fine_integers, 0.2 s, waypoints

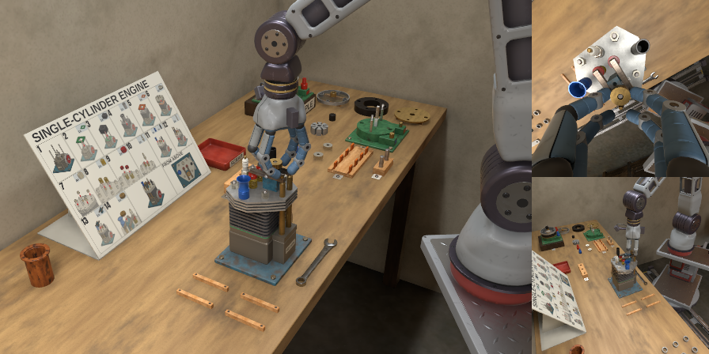R 678 -158 234, 0 0 -100, -90 -43 0, 24, tips 18 -19 147, 18 21 146, -18 16 146, -18 -16 146. Base. Camera 755 753 761, -5 -85 -52, -100 6 0
67810,-15760,23415,-26582,16734,-30,2381,1815,-1929,14674,1842,2052,14641,-1842,1592,14581,-1842,-1614,14564,0,0,0

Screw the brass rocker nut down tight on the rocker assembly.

68648,-15598,23415,-20999,23367,-31,855,1816,-1509,14558,1742,1669,14538,-1842,1520,14513,-1842,-1494,14617,2,2,3
